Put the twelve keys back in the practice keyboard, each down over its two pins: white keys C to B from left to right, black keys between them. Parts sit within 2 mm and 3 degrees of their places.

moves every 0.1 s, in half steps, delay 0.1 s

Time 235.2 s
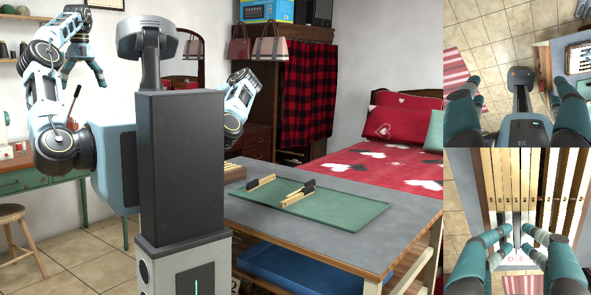C514 R471609644500600500571500430015t519485631i519516631m481515630r481484631e522525594 L385525578500600500583500556111t519566631i519434631m481434631r481566631e382506511

hold
R499496497
hold
hold
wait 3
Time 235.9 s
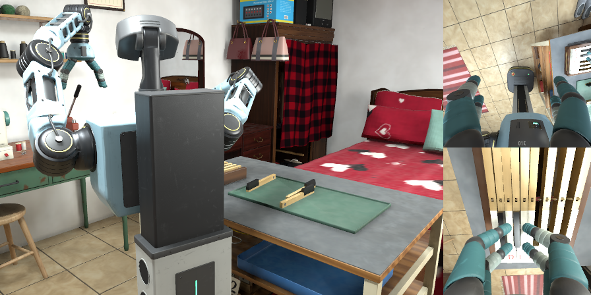C514 R471608644500600500571500429016t519484631i519516631m481516631r481484631e522525594 L385525578500600501583500556111t519566631i519434631m481434631r481566631e382506511

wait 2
R507490500500504500500e506506502
R514482505500508500500
R526476508500514500500
R535476512500520500500
R547482513500528500500
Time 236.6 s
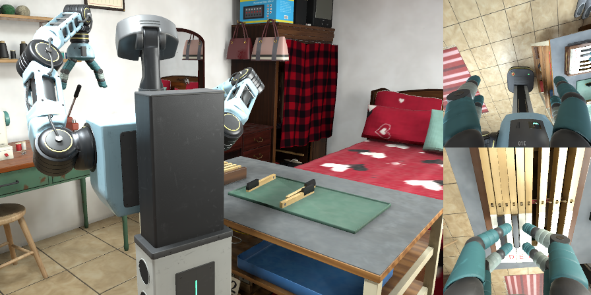C514 R474605646500600500566500425016t519484631i519516631m481516631r481484631e525525593 L385525578500600500583500556111t519566631i519434631m481434631r481566631e382506511

R556486514500534500500
R562490516500540500500
R564490517500544500500i500499500m500498500r500501500
R564492517500546500500i500499500m500499500r500500501
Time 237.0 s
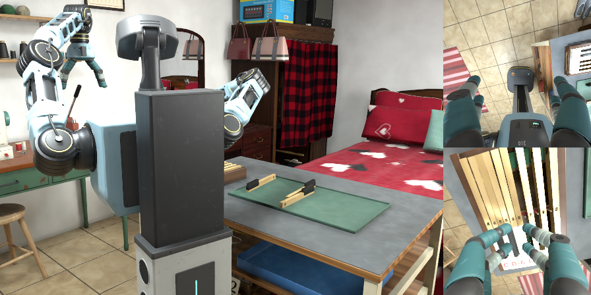C514 R482603648500600500552500414016t519484631i519516631m481516631r481484631e529525592 L385525578500600500583500556111t519566631i519434631m481434631r481566631e382506511

R561492518501548498500i500500501
R559494516501548498500i500501500m500501500
R556494514501548498500
R556496510500548500500
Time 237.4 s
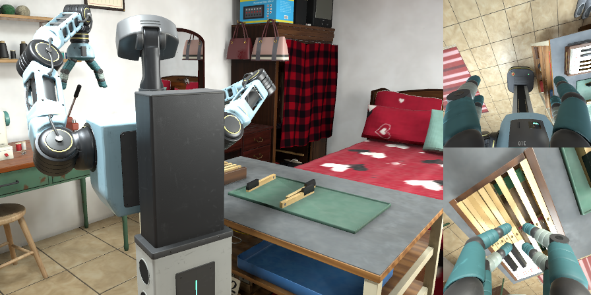C514 R492602652500600500526500404016t519484631i519516631m481516631r481484632e533526590 L385525578500600500583500556111t519566631i519434631m481434631r481566631e382506511

R558496508500548500500r500500499
R560498508498548499500
R560498508499548497500i500499500
R563498504499548497500
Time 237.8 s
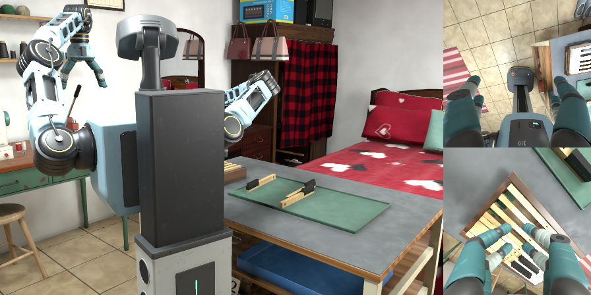C514 R502602653499600500499500400016t519484631i519516631m481516631r481484631e537527588 L385525578500600500583500556111t519566631i519434631m481434631r481566631e382506511

R563496500501548498500
R567496495500548500500
R568498493500548500500
R568498496500548500500e527512485
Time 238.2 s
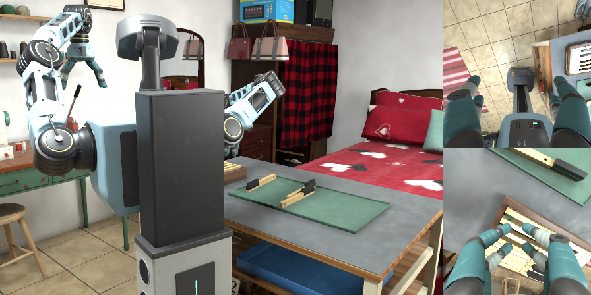C514 R514602654499600500469500405015t519484631i519516631m481516631r481484631e542528585 L385525578500600500583500556111t519566631i519434631m481434631r481566631e382506511

R568496496501546498500
R568496496501546498500
R569496494499548497500
R569500492498548499500
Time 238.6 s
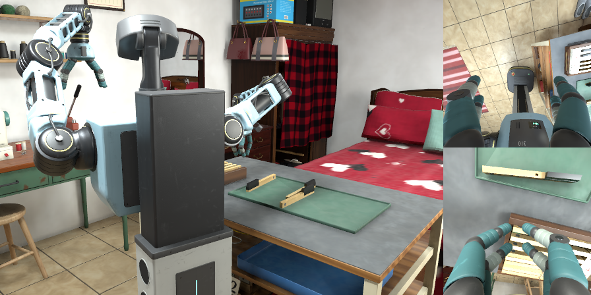C514 R526601654499600501444500417015t519484631i519516631m481516631r481484631e547529582 L385525578500600500583500556111t519566631i519434631m481434631r481566631e382506511

R569500492500548500500
R567500488500548500500
R563498485501548498500
R562496480499548497500
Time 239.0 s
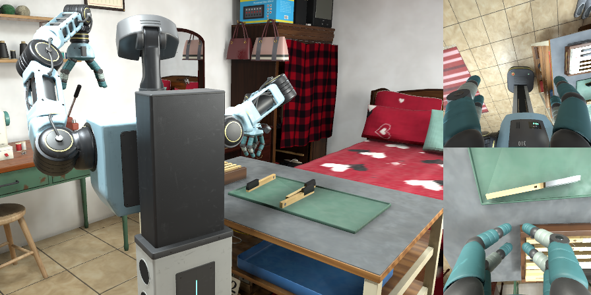C514 R535602653499600500426500433015t519484631i519516631m481516631r481484631e549529579 L385525578500600500583500556111t519566631i519434631m481434631r481566631e382506511

R560496476499548497500
R559498470500548500500
R557500467500548500500
R558500465500548500500
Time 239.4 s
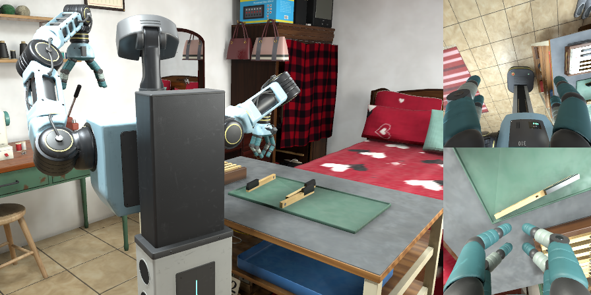C514 R547602649499600501409500459015t519484631i519516631m481516631r481484631e552527574 L385525578500600500583500556111t519566631i519434631m481434631r481566631e382506511

R557500464498548499500
R557502464498548499500
R557504464498548499500
R557506464500546500500
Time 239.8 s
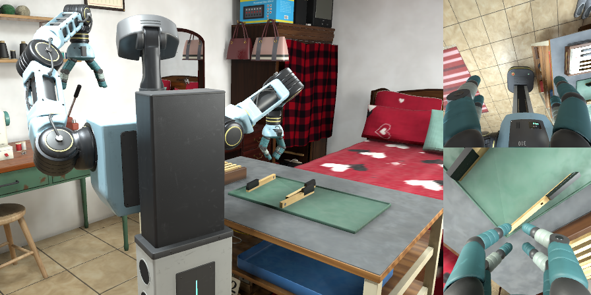C514 R556602643499600500401500485015t519484631i519516631m481516631r481484631e553524570 L385525578500600500583500556111t519566631i519434631m481434631r481566631e382506511

R558508462501546498500
R561508462501548498500
R563510461501548498500
R565514462500548500500
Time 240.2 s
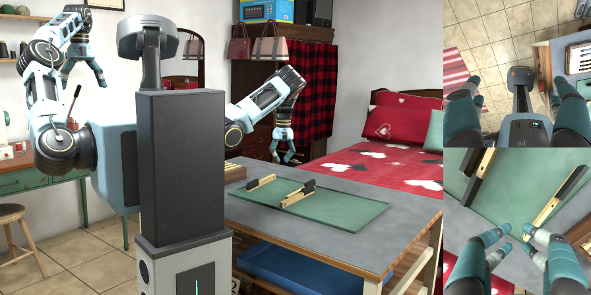C514 R566604638500600501401500512015t519484631i519516631m481516631r481484631e554522566 L385525578500600500583500556111t519566631i519434631m481434631r481566631e382506511

R566518461498548499500
R567520459498548499500
R568522457498548499500
R565524455500546500500
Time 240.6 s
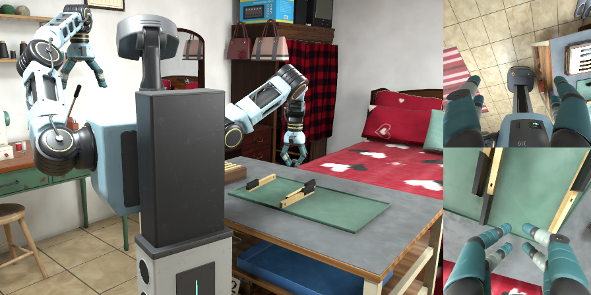C514 R577608632500600501408500539015t519484631i519516631m481516631r481484631e555522564 L385525578500600500583500556111t519566631i519434631m481434631r481566631e382506511

R561524454500542500500
R551530455501536498500
R542534456501528498500
R535532463500522500500
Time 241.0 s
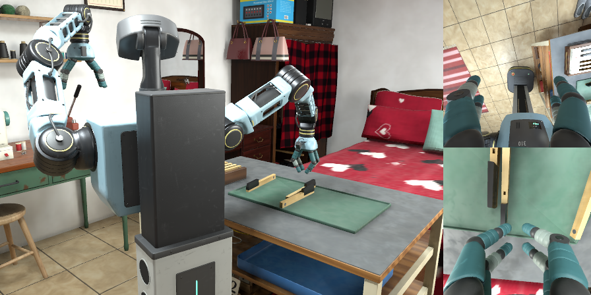C514 R586612626500600501417500556015t519484631i519516631m481516631r481484631e557522563 L385525578500600501583500556111t519566631i519434631m481434631r481566631e382506511

R528524470500516500500
R518514481
hold
R502500494
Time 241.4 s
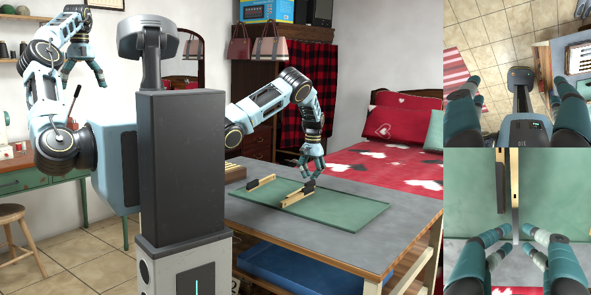C514 R590616621500600501423499563015t519484631i519516631m481516631r481484631e558524562 L385525578500600500583500556111t519566631i519434631m481434631r481566631e382506511

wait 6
R501500498
R501502498
R501510498
R502516497
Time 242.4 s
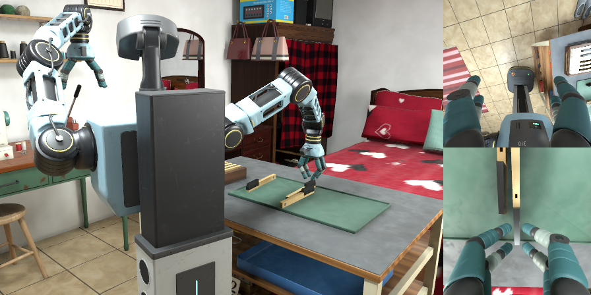C514 R590616621500600501423500564015t519484631i519516631m481516631r481484631e558524562 L385525578500600501583500556111t519566631i519434631m481434631r481566631e382506511

R502520497
R501522498
R499520497
R499518497
